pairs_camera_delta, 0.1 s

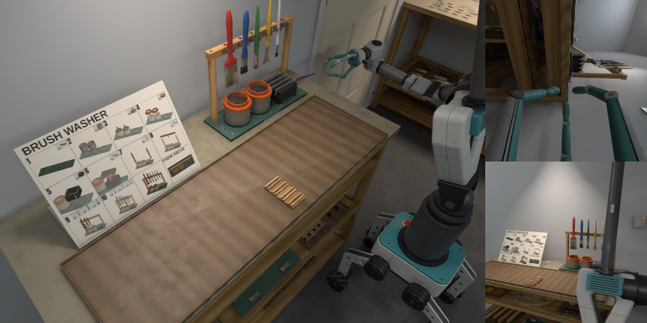R 387 -417 1609, -84 40 -36, -27 -89 -36, 31, tips 0 -22 199, 19 11 200, -19 11 199. Base. Camera 851, 2 -70 -72

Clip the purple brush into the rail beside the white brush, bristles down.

position x=-19 y=+11 z=-11 rotation rx=-5.6 ry=-3.0 rz=+3.4 grip=+1 index index_x=+0 index_y=+0 index_z=+0 middle middle_x=+0 middle_y=+0 middle_z=+0 | base forward=+0 left=+0 turn_left=+0.0
